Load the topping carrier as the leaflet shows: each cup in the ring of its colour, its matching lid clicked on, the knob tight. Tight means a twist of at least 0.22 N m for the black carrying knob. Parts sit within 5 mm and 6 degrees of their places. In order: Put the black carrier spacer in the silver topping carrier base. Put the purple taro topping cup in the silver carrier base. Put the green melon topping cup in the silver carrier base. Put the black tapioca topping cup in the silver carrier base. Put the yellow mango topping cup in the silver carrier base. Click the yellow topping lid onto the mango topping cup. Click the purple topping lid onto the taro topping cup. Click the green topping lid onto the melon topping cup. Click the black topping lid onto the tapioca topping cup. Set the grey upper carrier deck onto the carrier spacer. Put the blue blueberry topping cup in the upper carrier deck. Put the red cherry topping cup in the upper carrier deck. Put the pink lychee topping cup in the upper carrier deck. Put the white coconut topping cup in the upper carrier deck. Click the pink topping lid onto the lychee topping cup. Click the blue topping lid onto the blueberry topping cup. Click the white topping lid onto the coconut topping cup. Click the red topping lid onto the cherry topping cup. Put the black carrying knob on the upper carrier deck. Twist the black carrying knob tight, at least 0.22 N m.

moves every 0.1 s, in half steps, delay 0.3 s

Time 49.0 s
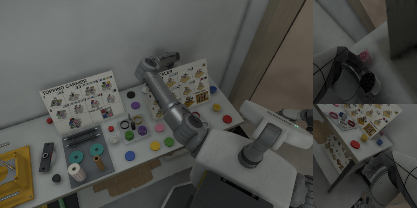C554 R675773408500600499425500566065t512510634i526592635m507592635r489544571e718741311 L536792520500600500410500457046t513482634i525419636m507419636r489457571e487696441

Lt501487498i500505499m499505498
Lt500489499r500500497
L500492498t500489499i499507500m500507499r500500497
L500484498t500489499m500506499r500500497
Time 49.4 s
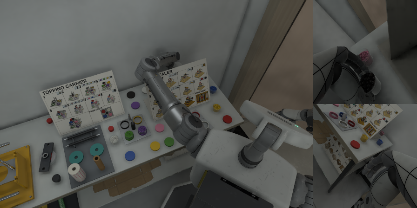C554 R675773408500600499425500566065t512510634i526592635m507592635r489544571e718741311 L536792520500600500410500457045t514480634i526419635m507420635r489457570e487696441

L500474498t500489498i499507499r500500497
L502464500t500489498r500499497
L508448505t500489498r500499497e508474503
L509436511t500489498i500506499r500499497e512468503
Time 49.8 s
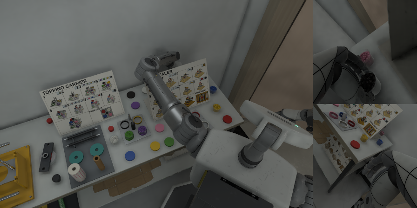C554 R675773408500600499425500566065t512510634i526592635m507592635r489544571e718741311 L536790520500600500410500457044t514480634i525420636m507421635r489457566e486696441

L515428514t500488498
L519430510t500488498r500499498
L527430507500498500500t500489498
L534430504500496500500t500489498r500498499
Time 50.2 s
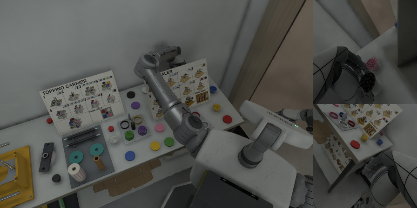C554 R675773408500600499425500566065t512510634i526592635m507592635r489544571e718741311 L537780522500600500410500457044t514480634i526420635m507421635r489456562e486690441

L549424493500494500500t500489498
L560420484500494500500t500489498e516448498
L570418482500494500500t500489498
L574416484t500489498
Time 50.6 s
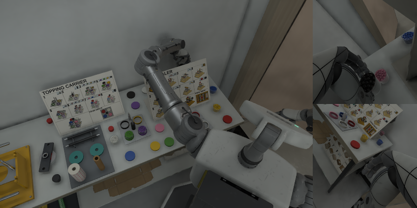C554 R675773408500600499425500566065t512510634i526592635m507592635r489544571e718741311 L544766524500600500411500455044t514480634i526420635m507421635r489454560e487683441

L575416494t500489499
L574414506t500489499
L572418504500502500500t500489499
L569424496t500488498e547472511
